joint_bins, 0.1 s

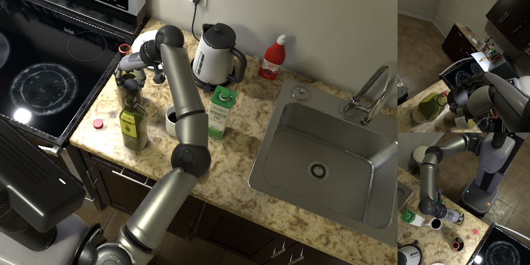R joints 115 19 84 58 -36 -90 -53, 500 23 1236, -13 -2 -99, -18 98 0, 32, tips 13 16 104, 20 61 106, 5 61 105, -8 37 46. Torso joints 844. Camera -13 -303 2091, 47 10 -88, 38 -92 9

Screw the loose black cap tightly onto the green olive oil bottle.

127 129 128 130 128 129 127 54 128 128 128 128 128 128 128 128 128 128 128 128 128
